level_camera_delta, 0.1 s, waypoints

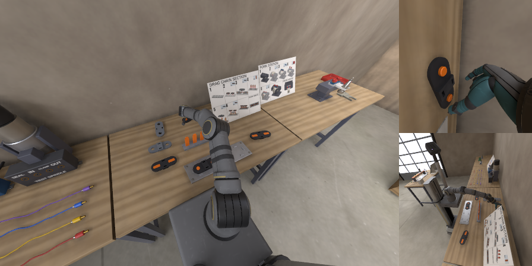R -71 636 761, 51 72 48, -69 0 73, 48, tips 13 -2 105, 13 80 105, 5 36 62. Base. Head -26 49. Camera 686, 0 75 66, 100 0 0

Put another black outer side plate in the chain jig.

R502504501500500499501i500501500m500500499 B500501500 E501500
